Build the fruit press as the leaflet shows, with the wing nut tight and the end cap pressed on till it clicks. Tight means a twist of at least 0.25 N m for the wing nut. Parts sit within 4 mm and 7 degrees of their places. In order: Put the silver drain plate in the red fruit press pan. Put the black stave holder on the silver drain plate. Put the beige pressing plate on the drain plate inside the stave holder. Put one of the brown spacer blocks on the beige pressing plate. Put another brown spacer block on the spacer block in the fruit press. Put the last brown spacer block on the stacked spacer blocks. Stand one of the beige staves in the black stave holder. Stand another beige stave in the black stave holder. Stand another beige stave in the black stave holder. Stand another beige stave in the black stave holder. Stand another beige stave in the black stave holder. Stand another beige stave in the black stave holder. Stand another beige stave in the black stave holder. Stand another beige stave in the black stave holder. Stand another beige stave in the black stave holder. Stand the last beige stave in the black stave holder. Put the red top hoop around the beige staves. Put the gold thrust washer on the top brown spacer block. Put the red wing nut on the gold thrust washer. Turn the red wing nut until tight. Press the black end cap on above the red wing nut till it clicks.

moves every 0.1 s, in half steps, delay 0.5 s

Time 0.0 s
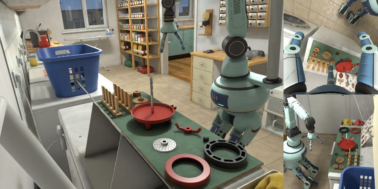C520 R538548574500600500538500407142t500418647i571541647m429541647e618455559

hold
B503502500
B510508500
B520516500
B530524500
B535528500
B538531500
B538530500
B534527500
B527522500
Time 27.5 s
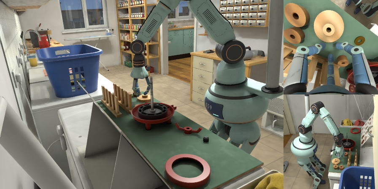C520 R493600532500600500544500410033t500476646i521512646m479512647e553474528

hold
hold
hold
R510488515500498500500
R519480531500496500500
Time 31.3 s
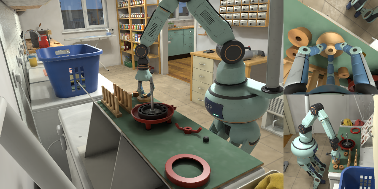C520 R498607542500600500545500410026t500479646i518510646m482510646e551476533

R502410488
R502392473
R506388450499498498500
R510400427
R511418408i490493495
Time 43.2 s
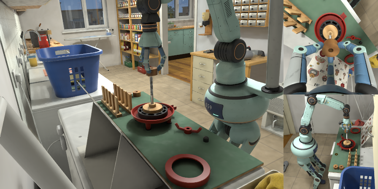C520 R507553473500600500562500422041t500470646i525514646m476513646e578462515

R498502501
R496506500501500502500
R494510500
R496512500i488491495m512493495
R497512499
R500510500
R500510500
R500508500
hold
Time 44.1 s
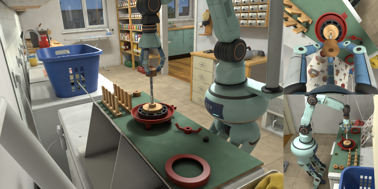C520 R506554473499600500562501422041t500470646i525514646m476513646e578462514

hold
hold
R500522500
R500546500
R498556501
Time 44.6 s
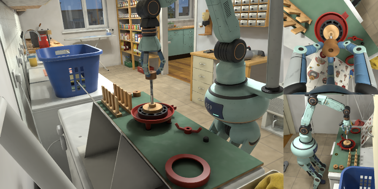C520 R506557473499600500562500422041t500470646i526514646m476513646e577463514

R500558500
R500560500
R500560500
R498556501
R501548502
R500534500t500511496i488490495m511491495
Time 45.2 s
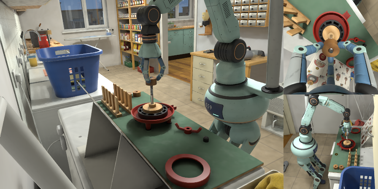C520 R506565473500600500562500422041t500470646i526514646m476514646e574464512

R500524500
hold
hold
R498500501
hold
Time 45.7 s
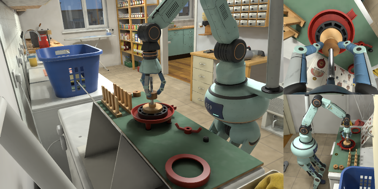C520 R506580473500600500562500422041t500470646i526514646m477514646e568468509

Rt500509497i491493496m509494496
Rt500503499i497497499m503498499
Rt500499500i501500500m499500500
R500500500t500496500i502501500m497501500
Rt500495500i504502500m495502500
Rt500492500i506504500m491505500
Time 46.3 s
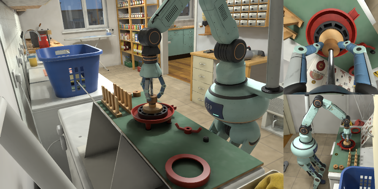C520 R506583473499600500562501422041t500470646i526514646m476513646e567469508

Rt500495500m493504500
Ri503502500
R501496502m499501500
R497478508
R489464521502502499500
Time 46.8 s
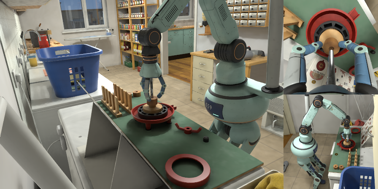C520 R506583473499600500562501422050t500466646i529516646m473515646e567469508

R475478557500506500500
R461502593500510500500
R456514612500518500500
R456518612500522500500
R457520609502524499500
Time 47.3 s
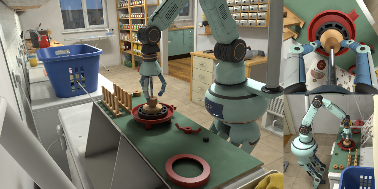C520 R505580475499600500562501421060t500462646i533519647m467519647e567468509

R455518610502524499500
R453518611501524502500
R451520616501526502500
R454520613503526501500
R453518611502524499500
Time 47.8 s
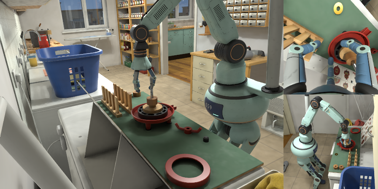C520 R495582501500600500549500413060t500462646i533519647m467519647e564468517

R455520610500522500500
R456526607501522502500
R467542580503516501500
R477554546503508501500
R488552520501504502500
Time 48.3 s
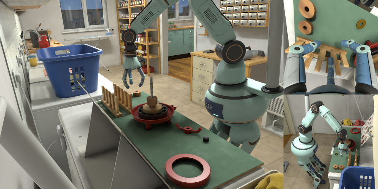C520 R482587532500600500527500404060t500462646i533519647m467519647e554473527

R494540507
R501522502
hold
R500500500
hold
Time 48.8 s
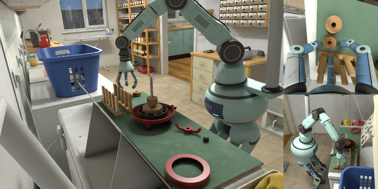C520 R473597553501600500514500401060t500462646i533519647m467519647e543483538

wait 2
R499514498
R499528498
R499530498
R499524498
R499514498
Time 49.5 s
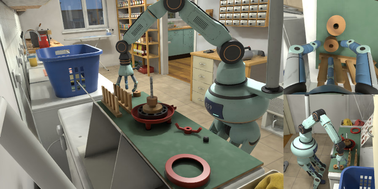C520 R473601553500600500513500401060t500462646i533519647m467519647e541486539

R500504500
hold
hold
Rt500504500i495498500m504498500
hold
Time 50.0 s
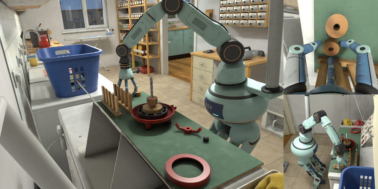C520 R473607553500600500513500401060t500462646i533519647m467519647e538489539

Rt500504500m504498500
Rt500504500i496498500m504498500
Rt500504500i496497500m504498500
Rt500504500i496497500m504497500
Rt500504500i496497500m504497500
Rt500501500i499500500m501499500
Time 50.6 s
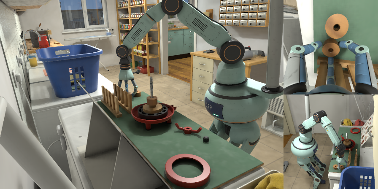C520 R473608553500600500513500401053t500465646i529517647m470517646e538489539

Rt500504499i494497498m506497498
Rt500508497i488494495m511494495
Rt500511496i485492494m514492494
Ri486492494
R500496500
R500472500
R501444497
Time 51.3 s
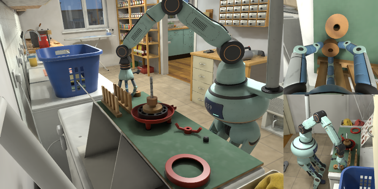C520 R473608553500600500513500401044t500470647i526515647m474515647e538489539

R506416487
R510396470
R520400447
R531414426
R540434409
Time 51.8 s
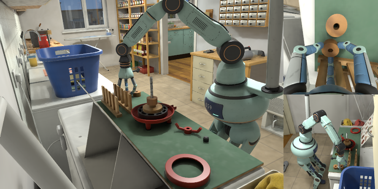C520 R473603553500600500513500401042t500471646i525514646m475514646e539488539

R542452400
R546456394
R546454394499500498500
R547450396
R547450396
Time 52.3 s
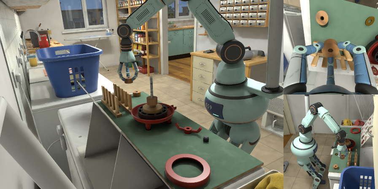C520 R478579540499600500513500401042t500471646i525514646m475514646e552475532

R546448392
R544450393
R543452391m514494495
R540456394
R537462404
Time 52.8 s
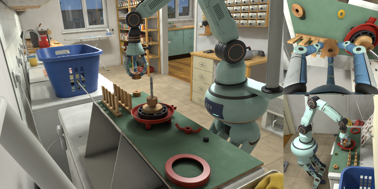C520 R491565511499600501513501401042t500471646i525514646m475514646e567466523

R532472423
R520498453
R508522482
R500520496
hold
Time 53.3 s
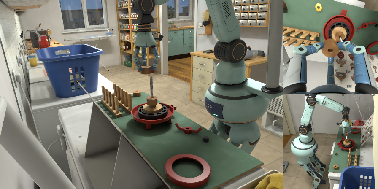C520 R503552482499600501513501401042t500471646i525514646m475515646e577462517

hold
R500500500
hold
hold
hold
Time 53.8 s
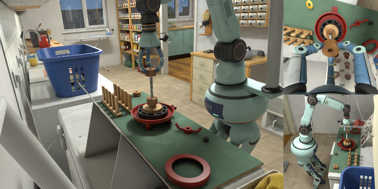C520 R506553473500600500513500401042t500471646i525514646m475515646e578462514

R502502499
R503506501
R503508501501500502500
R503510501
R503510501
R500510500
R500508500
R500506500
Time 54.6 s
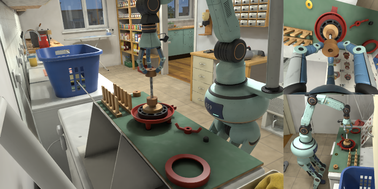C520 R507554473500600500513500401042t500471646i525514646m475515646e578462514

hold
hold
R501522502i486494495
R501548502
R498560501
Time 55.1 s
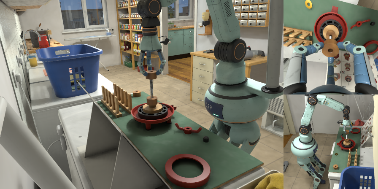C520 R507556473499600500513500401042t500471646i525514646m475515646e577462514

R498564501
R501560502
R503552501
R503540501
R501528502
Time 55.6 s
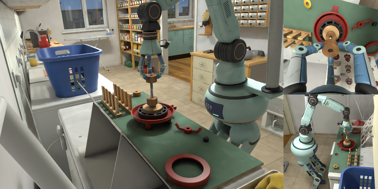C520 R507562474499600500513500401041t500471646i525514646m475515646e576463513

R501514502
hold
hold
Rt500506498i490494496m511495496
Rt500502499i496498499m504498499
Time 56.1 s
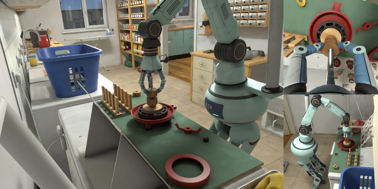C520 R507577474499600500513500401041t500472646i525515646m475515646e570466510

Rt500499500i501500500m499500500
Rt500497500i503501500m498501500
Rt500495500i504502500m496502500
Rt500492501i507504500m494503500
Rm494503500
Ri504502500m497502500
R500496500
R499472503
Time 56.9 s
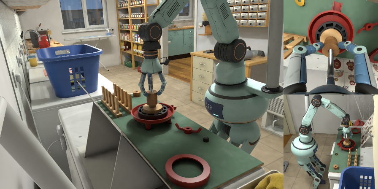C520 R507579474499600500513500401046t500469646i527516646m472516647e569467510

R497452514
R488466552
R478492592
R472516614
R472530616502498499500
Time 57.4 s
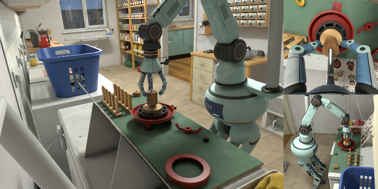C520 R507578474499600500513500401060t500462647i533519646m467519647e570467510

R471534617502498499500
R471534617
R471536619
R471538623502498499500
R471534619
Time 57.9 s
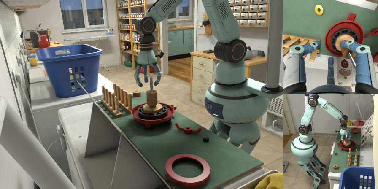C520 R502574495499600500513500401060t500462647i533519646m467519647e572464517

R469532619
R471532619
R473534612503498501500
R477542590
R482550569
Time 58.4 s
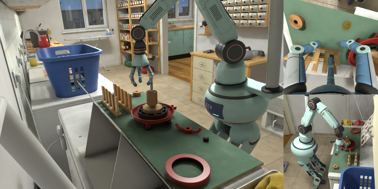C520 R495583524500600499515499401060t500462647i533519646m467519647e564467526

R489548539
R497540514
R501522504501500502500
hold
R500500500
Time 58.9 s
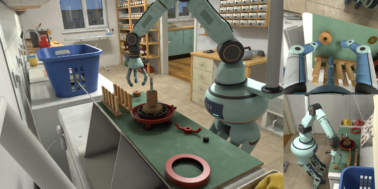C520 R488592554501600500516499401060t500462647i533519646m467519647e553475538

hold
hold
R500516500
R498532501
R498534501
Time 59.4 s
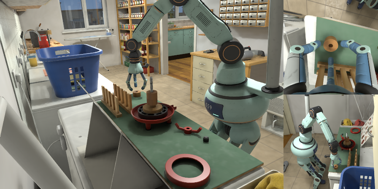C520 R486601560500600500516500401060t500462647i533519646m467519647e548479541

R500526500
R502514499
hold
hold
Rt500505500i496498500m504497500
hold
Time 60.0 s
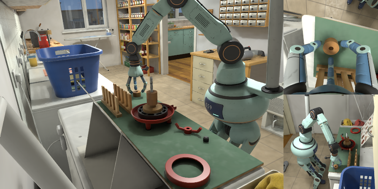C520 R486606560500600500516500401060t500462647i533519646m467519647e545482541

Rt500505500i496498500m504497500
Rt500505500i496497500m504498500
Rt500505500i496497500m504498500
Rt500505500i496498500m504498500
Rt500501500i496498500m501499500
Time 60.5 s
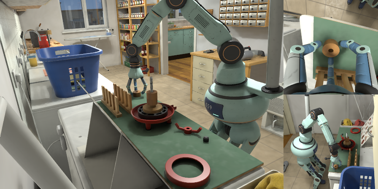C520 R486608560500600500516500401056t500465647i531518646m469518647e544483542

Rt500502500i499500500
Rt500506498i494497498m507496498
Rt500510496i489494495m512493495
Rt500512495i486491494m515491494
hold
R500496500i487492495
R500472500
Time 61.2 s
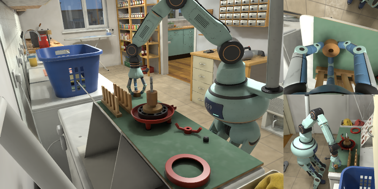C520 R486608560500600500516500401044t500471647i526515647m473516647e544482542

R502444499
R504414488
R507396474
R511404446
R515418419
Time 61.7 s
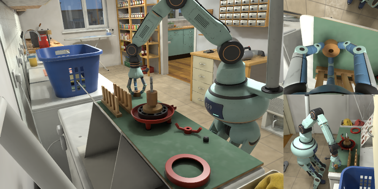C520 R486607560500600500516500401041t500473646i525514646m474516646e544482542

R521436401
R525446389
R528450386
R528452384
R529452383
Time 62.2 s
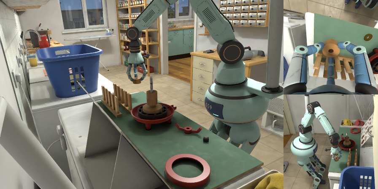C520 R488585553499600500516500401041t500473646i525514646m474516646e557471536

R529450383
R527452382
R526454380
R524454385
R525454387
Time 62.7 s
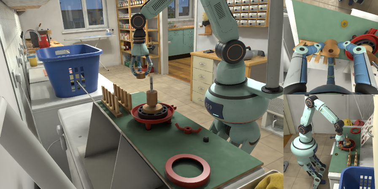C520 R496568520499600501516501401041t500473646i525514646m474516646e571463526

R523460401i487493495m514490494
R519474422
R511498451
R504520477
R502518493
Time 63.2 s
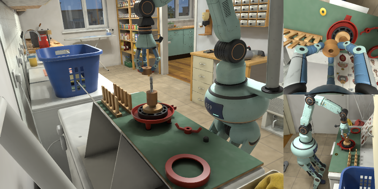C520 R502556492499600501516501401041t500473646i524514646m474516646e579461519

hold
hold
hold
hold
hold
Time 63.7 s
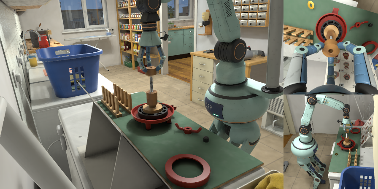C520 R507552474500600501516501401041t500473646i524514646m474516646e578462515

hold
R500502500
R500508500
R501512502499500503500m513489494
R503512501
R503512501
R500512500
R500512500
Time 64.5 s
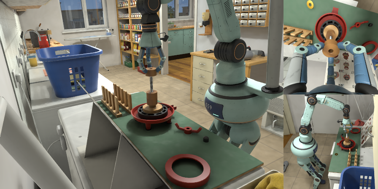C520 R507553474500600500516500401041t500473646i524514646m474516646e578462515

hold
hold
R502524499
R502548499
R500556500i489493495m514491494
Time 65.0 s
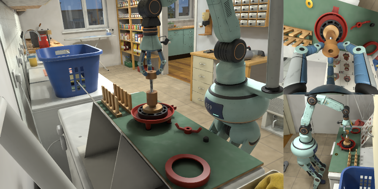C520 R507556474499600500516500401041t500472646i524514646m473515646e578462515

R500554500
R500542500
R500526500
R501512502
R500504500
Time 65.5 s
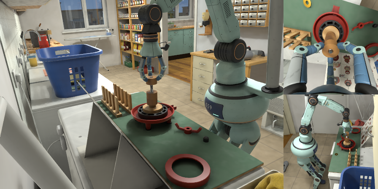C520 R507564474499600500516500401041t500472646i523514646m473514646e576463514

hold
hold
Rt500508498i492494497m511493496
Rt500503499i497498499m504497499
Rt500499500i501501500m499500500
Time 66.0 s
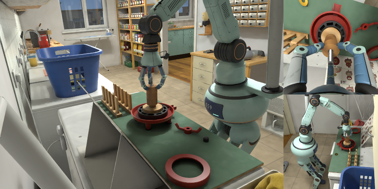C520 R507572474499600500516500401041t500472646i524514646m473515646e573465512

Rt500497500i503502500m497502500
Rt500497500m497502500
Ri502501500
Rt500498500i502501500m501500500
Rt500498500m501500500
R500494500t500498500i502501501
R500472500500504500500
R498446501500512500500
R491426506500538500500i501500500
R484418513500568500500m499500500
R469440531499584498500
